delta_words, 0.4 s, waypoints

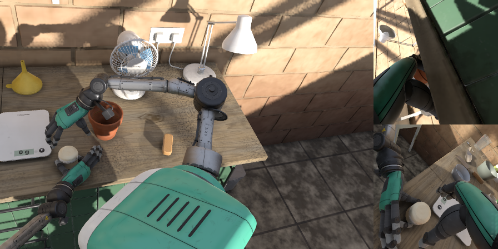R -198 850 655, 0 100 0, -84 0 -55, 96, tips 15 -12 123, 21 106 124, 4 106 125, -13 107 122, -28 104 102. L -192 953 648, -45 19 87, -88 6 -47, 95, tips 13 6 124, 21 -66 126, 4 -142 112, -16 -136 106, -36 -119 90. Camera 974, 16 72 67, 98 -22 0

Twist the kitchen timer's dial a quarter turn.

R right 0 L right 4 up 1 away 2 tipaway 0 close 15t499491501i499510497m500500500r500500500l500500500
